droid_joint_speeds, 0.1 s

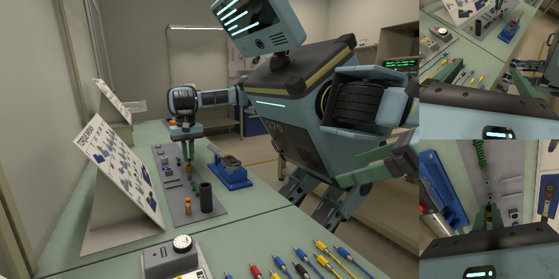R joints 118 24 -82 105 -92 97 -10, 473 -64 88, 0 0 -100, 100 1 0, 12. L joints 135 127 -88 128 140 -78 -64, 274 405 195, 34 -75 -58, -91 -41 0, 110. Torso joints 329. Base. Camera 631 651 368, -31 -91 -28, -94 34 -6

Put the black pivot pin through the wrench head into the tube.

[0.13, 0.10, -0.02, 0.39, 0.20, -0.01, 0.31, 1.00, -0.01, 0.01, -0.08, 0.00, -0.04, 0.03, -0.04, 0.00, 0.022, 0.000, 0.000, 0.00]
